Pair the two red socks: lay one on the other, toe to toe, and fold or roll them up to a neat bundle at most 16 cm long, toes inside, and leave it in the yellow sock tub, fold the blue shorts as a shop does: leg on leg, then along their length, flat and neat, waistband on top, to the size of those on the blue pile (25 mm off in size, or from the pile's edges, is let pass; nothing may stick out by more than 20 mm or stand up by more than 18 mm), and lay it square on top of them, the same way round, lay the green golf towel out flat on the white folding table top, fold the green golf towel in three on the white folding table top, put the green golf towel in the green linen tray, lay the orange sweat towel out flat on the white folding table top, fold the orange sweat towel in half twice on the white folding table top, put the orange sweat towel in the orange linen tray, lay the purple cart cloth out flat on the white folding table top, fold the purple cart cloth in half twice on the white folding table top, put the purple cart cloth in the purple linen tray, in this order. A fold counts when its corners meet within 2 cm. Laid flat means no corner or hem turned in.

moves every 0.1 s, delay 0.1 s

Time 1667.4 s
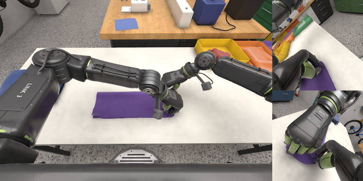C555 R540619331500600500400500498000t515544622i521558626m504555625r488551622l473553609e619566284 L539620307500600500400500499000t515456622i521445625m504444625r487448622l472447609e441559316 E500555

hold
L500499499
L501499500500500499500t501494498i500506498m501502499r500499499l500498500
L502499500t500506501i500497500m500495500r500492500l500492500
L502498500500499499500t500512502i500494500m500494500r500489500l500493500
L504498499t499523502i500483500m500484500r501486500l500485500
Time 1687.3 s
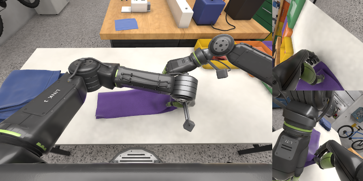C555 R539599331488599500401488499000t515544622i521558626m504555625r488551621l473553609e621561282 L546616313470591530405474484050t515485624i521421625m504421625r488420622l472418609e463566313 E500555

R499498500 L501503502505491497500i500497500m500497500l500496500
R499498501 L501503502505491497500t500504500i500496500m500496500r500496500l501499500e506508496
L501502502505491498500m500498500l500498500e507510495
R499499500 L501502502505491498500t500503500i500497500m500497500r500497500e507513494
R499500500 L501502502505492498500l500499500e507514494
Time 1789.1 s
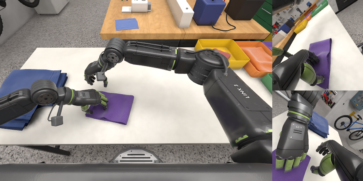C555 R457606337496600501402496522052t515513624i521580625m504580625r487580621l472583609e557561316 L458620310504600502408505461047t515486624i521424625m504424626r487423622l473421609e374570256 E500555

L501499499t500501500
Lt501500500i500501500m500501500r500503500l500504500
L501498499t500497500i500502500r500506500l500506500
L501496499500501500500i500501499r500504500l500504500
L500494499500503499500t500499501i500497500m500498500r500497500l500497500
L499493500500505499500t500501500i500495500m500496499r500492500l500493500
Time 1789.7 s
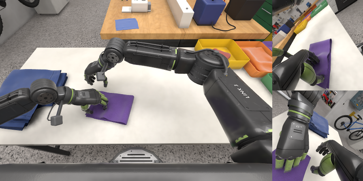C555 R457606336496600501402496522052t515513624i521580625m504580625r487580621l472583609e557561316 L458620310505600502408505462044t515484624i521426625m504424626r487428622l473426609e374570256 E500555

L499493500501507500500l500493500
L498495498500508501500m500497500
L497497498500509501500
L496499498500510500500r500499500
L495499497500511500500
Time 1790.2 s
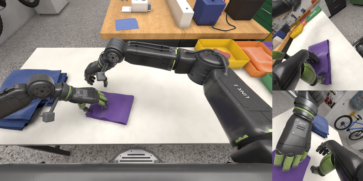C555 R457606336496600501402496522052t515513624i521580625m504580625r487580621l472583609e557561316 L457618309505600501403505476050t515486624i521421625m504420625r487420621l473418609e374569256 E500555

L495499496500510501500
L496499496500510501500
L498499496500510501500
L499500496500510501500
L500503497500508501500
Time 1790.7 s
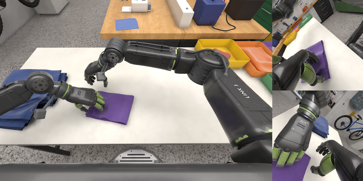C555 R457606336496600501402496522052t515513624i521580625m504580625r487580621l472583609e557561316 L454618308504600500400504496051t515486624i521421625m504420625r487420621l473418609e374570257 E500555

L501506497500507500500
L501506497500505500500
L501505498500503500500
hold
L501500499
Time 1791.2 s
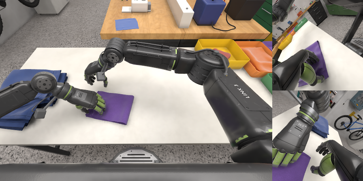C555 R457606336496600501402496522052t515513624i521580625m504580625r487580621l472583609e557561316 L454621307504600500400504506051t515486624i521421625m504420625r487420621l473418609e376572259 E500555

hold
Li500499500
hold
hold
hold
Lt500501501
L501500499
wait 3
Lt501501500
hold
hold
L501500499500500501500
L501500499500500502500i501499501
L501500499500500502500
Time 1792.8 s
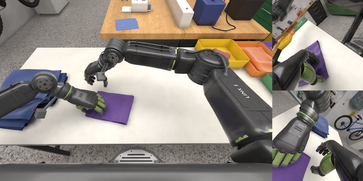C555 R457606336496600501402496522052t515513624i521580625m504580625r487580621l472583609e557561316 L454621307503600500400503505051t515486625i521420625m504420625r487420621l473418609e376572259 E500555

Lt500501499
Lt500496500i500502500m500501500r500506500l500505500
L500500498t500490499i500505499m500503500
L499500499t501484498i499508499m500504499
L498501499t501481496i499511498m500506499r500504500l500503500
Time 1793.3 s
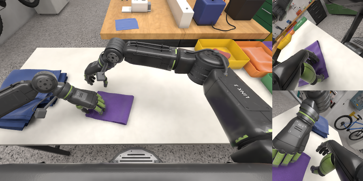C555 R457606336496600501402496522052t515513624i521580625m504580625r487580621l472583609e557561316 L454621307502600500400502505040t516478624i521424625m504422625r487425622l473423609e376572259 E500555

L498500499t501485497i500511499m500507499r500504500l500504500
L498500499t500492499i500508499r500505500l500506500
L498500500t500498500m500505500r500505500l499506500
Lt499502501r500505500l499506500
L499500499t499504501i500502500m500503500r500505500l500505500
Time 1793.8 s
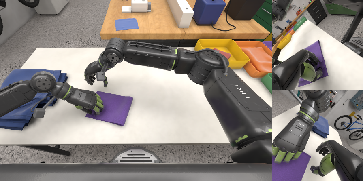C555 R457606337496600501402496522052t515513624i521580625m504580625r487580621l472583609e557561316 L452621307502600500400502505019t516465622i521432624m504430624r487431622l473430609e375571259 E500555

Lt499505502i500501501
Lt500505502m500500501
Lr500502500l500501500
Lm500501500r500502500l500502500
Li500501500m500502500r500502500
L501499499r500502500l500502500
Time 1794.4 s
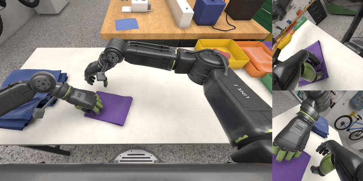C555 R457606337496600501402496522052t515513624i521580625m504580625r487580621l472583609e557561316 L452621307502600500400502505024t515472624i521433625m504432625r487437622l473435609e375571259 E500555

hold
L500500500
L499500500t500502500i500498500m500498500r500497500l499497500
L498500499t500506500i500495500m500495500r500491500l499491500
L498500499t500510500i500492500m500492500r500490500l500488500
L498500500t500508500m500494500r500490500l500490500
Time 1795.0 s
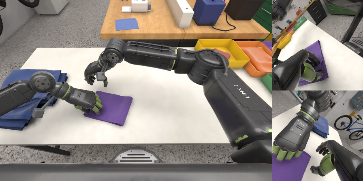C555 R457606336496600501402496522052t515513624i521580625m504580625r487580621l472583609e557561316 L452621307502600500400502505027t515474624i521431625m504431625r487435622l472433609e375571258 E500555

Lt500508500i501491500m500494500r500491500l500491500
L499500499i501490500m500495500r500492500l500494500
L499500499t500505500i500489500m500495500r500494500l500495500
L499500499t500505500i500489500m500495500r500495500l500495500
L499499499m500496500
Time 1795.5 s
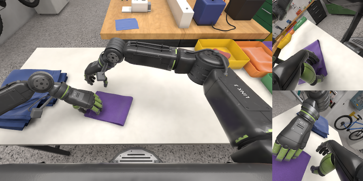C555 R457606337496600501402496522052t515513624i521580625m504580625r487580621l472583609e557561316 L450621307502600500400502505048t515484624i521421625m504421625r487421622l472419609e375570258 E500555

L499499499i500494500m500497500l500498500
hold
Li500498501
Li500499501
Li500501501m501500500
L501499500i500503500m500502500l500501500
L501496500i500503500
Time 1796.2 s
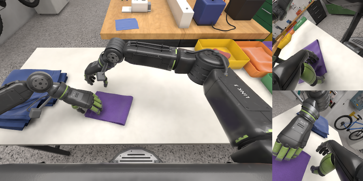C555 R457606337496600501402496522052t515513624i521580625m504580625r487580621l472583609e557561316 L450621307502600500400502505057t515488624i521414626m504417625r487418622l472415609e374570257 E500555

L502493499t500498500m500503500r500502500l500502500
L503491499i500504500
L504490499t500496500i500501500m500501500r500504500l500504500
L507492499500501501500t500490499i500504499m500502499r500504500l500504500
L510495498500502500500t500495500i500510500m500505500r500505500l500505500
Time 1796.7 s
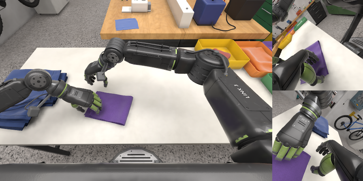C555 R457606336496600501402496522052t515513624i521580625m504580625r487580621l472583609e557561316 L450617307502600500400502505052t515486624i521419626m504420625r487420622l472418609e374569258 E500555

L513497498500503500500t500496500i500505500r500505500l500505500
L515498498500503500500t500498500i500510500m500510500r500505500l500505500
L516498498500503500500t500497500i500506500m500505500r500505500l500505500
L514498498m500505500r500505500l500505500
L511501498501501500500t500497500i500503500m500503500r500504500
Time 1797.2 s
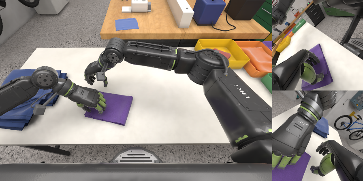C555 R457606336496600501402496522052t515513624i521580625m504580625r487580621l472583609e557561316 L457616306501600500401501510035t515479624i521430625m504429625r487428622l473426609e377573263 E500555

L508504498
L505507498t500497500
L504508499t500499500i500502500
L503507500t500493499i500504499m500502500
L502504500t500498500i500502500m500501500r500506500l500506500
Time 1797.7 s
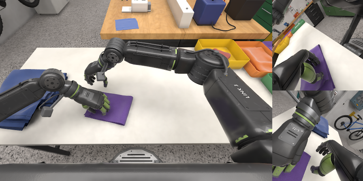C555 R457606336496600501402496522052t515513624i521580625m504580625r487580621l472583609e557561316 L461619306501600500401501511028t515476624i521433625m504432625r487432622l473429609e379576265 E500555

L501502499t500493499i500504499m500502500l500507500
Lt500501500i500501500m500500501r500506500
Lt500497500i500503500m500501500r500503500l500503500
Lt500499500i500501500r500502500l500502500
Lt500500501r500502500
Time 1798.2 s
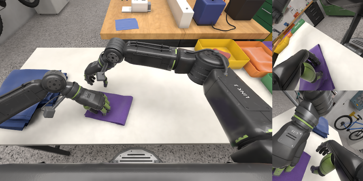C555 R457606336496600501402496522052t515513624i521580625m504580625r487580621l472583609e557561316 L461621306502600500401502511021t515471624i521437625m504434625r487438622l473436609e379577265 E500555

Lm500501500r500502500l500502500
hold
Li500501500m500501500r500501500l500502500
L501501499m500501500r500501500
Lr500501500
Lr500501500
Li500501500m500501500r500501500l500501500
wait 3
L500500500r500498500l500498500
Lt500498500r500499500
Lt500494499i500502500m500501500l500499500
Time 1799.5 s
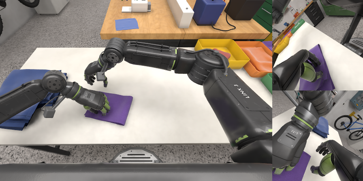C555 R457606337496600501402496522052t515513624i521580625m504580625r487580621l472583609e557561316 L461621306502600500401501511020t515471624i521437625m504436625r488442622l473440609e379577265 E500555

L501501499t500492498i500503499r500501500
Li500504499m500502499l500501500
L501500499l500502500
Lr500501500
hold
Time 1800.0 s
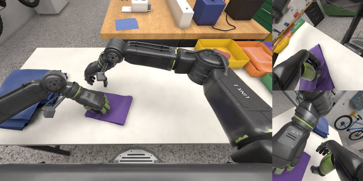C555 R457606336496600501402496522052t515513624i521580625m504580625r487580621l472583609e557561316 L461621306502600500401502511011t515464623i521439625m504438624r488442622l473440609e379577265 E500555

hold
L501501499
hold
L500500499
L500500499
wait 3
L501501499
hold
hold
L500498499
L500497499
L500495499500500501500
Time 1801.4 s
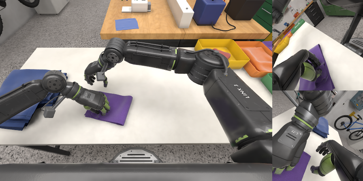C555 R457606336496600501402496522052t515513624i521580625m504580625r487580621l472583609e557561316 L461621306502600500401502511010t515464623i521440625m504438624r488442622l473441609e379577265 E500555

L501492499500499501500
L501490499t500499500
L501490500500499501500
L501499499500500500500t500501502i500502501m500502501r500505500l499505500
Lm500503501
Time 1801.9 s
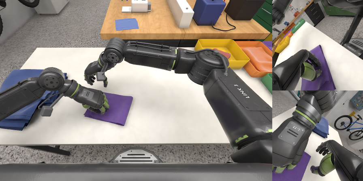C555 R457606336496600501402496522052t515513624i521580625m504580625r487580621l472583609e557561316 L461617306500600500400500510008t515463622i521441624m504438624r488443622l473441609e379576265 E500555

Lt500500502i500503501r500505500l500505500
Lt500497500i500505500m500504500r500503500l500503500
Lt500495500i500505500m500505500r500502500
Lt500499500i500502500m500499500r500497500l500498500
Lt500509500i500490500m500493500r500491500l500490500
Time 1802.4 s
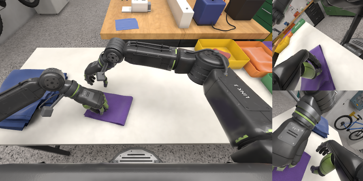C555 R457606336496600501402496522052t515513624i521580625m504580625r487580621l472583609e557561316 L461618306501600500401501510002t515461624i521446626m504443625r487448622l472447609e379576265 E500555

Li500488500l500490500
Li500491500r500492500l500494500
Lr500494500l500494500
hold
Lr500497500
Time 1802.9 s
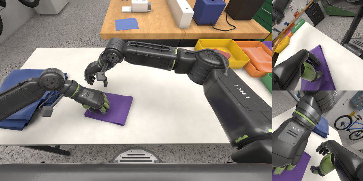C555 R457606336496600501402496522052t515513624i521580625m504580625r487580621l472583609e557561316 L461618306501600500401501510019t515470624i521436626m504436625r487438622l472437609e379576265 E500555

hold
hold
Lt500502500i500498500m500498500r500498500l500498500
L500499500t500505500i500495500m500495500r500495500l500495500
hold
L499499500500501500500t500505500i500495500m500495500r500495500l500495500
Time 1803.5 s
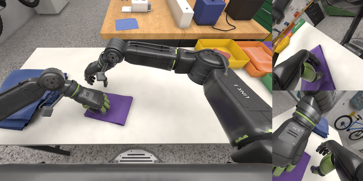C555 R457606336496600501402496522052t515513624i521580625m504580625r487580621l472583609e557561316 L461618306501600500401501510027t515474624i521432626m504432625r487431622l473429609e379576265 E500555

Lt500504500m500496500
Li500497500r500497500l500497500
Lt500502500
L500500499r500499500
L500503499
L501505499
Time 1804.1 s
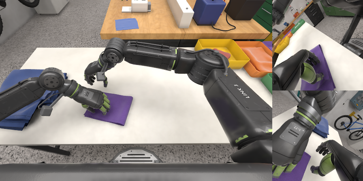C555 R457606336496600501402496522052t515513624i521580625m504580625r487580621l472583609e557561316 L460618306501600500401501511035t515478624i521428626m504428625r487427622l473426609e379576265 E500555

L501505499
L501503499
L501501499
hold
hold
hold
